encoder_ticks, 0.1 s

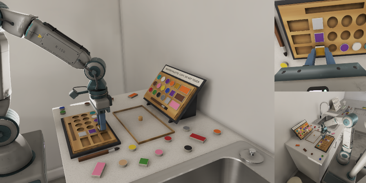R joints -3 4 -21 124 2 52 -20, 404 -110 38, 0 0 -100, -1 100 0, 27. Torso joints 430. Base. Camera 248 -816 447, 38 85 -36, 91 -42 -4
2017,2093,1804,3462,2072,2641,1817,27,430,0,0,2048

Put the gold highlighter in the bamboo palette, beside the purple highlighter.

2017,2095,1804,3464,2072,2637,1818,25,430,0,0,2048
